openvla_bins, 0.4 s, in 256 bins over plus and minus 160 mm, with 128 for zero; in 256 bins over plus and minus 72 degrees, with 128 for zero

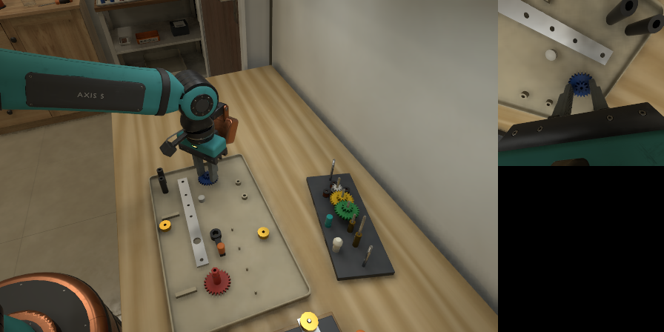R -105 19 799, 4 73 68, -83 -36 42, 31. Camera 1381, -4 -73 -69

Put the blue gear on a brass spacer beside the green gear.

128 128 128 128 128 128 0
